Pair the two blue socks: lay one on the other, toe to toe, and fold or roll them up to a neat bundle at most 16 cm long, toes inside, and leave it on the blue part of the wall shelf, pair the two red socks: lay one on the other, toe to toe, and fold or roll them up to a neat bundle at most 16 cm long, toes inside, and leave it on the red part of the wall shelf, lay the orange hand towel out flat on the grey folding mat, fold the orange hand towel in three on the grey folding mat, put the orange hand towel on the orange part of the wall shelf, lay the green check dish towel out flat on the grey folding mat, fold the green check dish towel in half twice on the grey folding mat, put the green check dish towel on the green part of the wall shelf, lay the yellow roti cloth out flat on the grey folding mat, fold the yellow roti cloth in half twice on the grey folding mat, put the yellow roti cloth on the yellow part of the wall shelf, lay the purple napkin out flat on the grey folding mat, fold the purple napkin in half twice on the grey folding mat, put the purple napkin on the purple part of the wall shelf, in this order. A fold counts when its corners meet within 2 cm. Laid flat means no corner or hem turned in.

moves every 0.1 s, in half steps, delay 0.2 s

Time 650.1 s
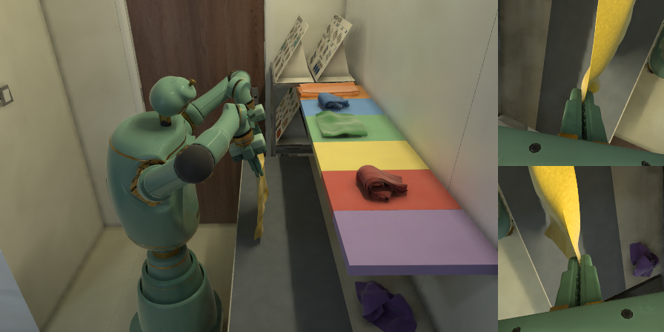C529 R504650513534594499594466498002e464600445 L506650580534594499406534501002e482610651

hold
hold
hold
hold
hold
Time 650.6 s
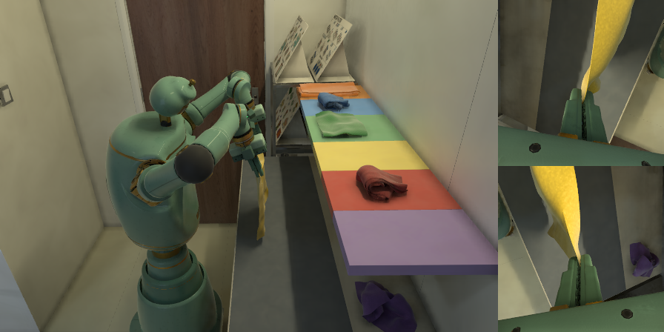C529 R504650513534594499594466498002e464600445 L506650580534594499406534501002e482610651

hold
hold
hold
hold
hold
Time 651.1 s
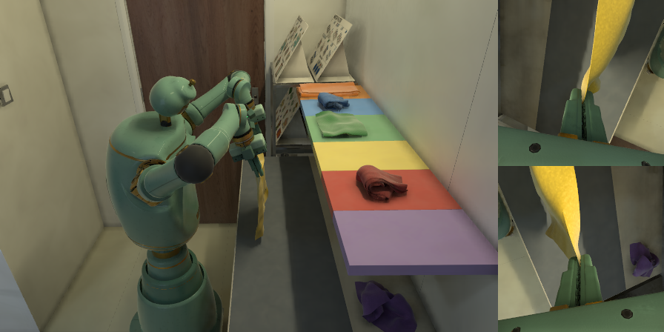C529 R504650513534594499594466497002e464600445 L506650580534594499406534501002e482610651

B494496500
B485489500
B476483501
B469478501
B465475501
B463474501
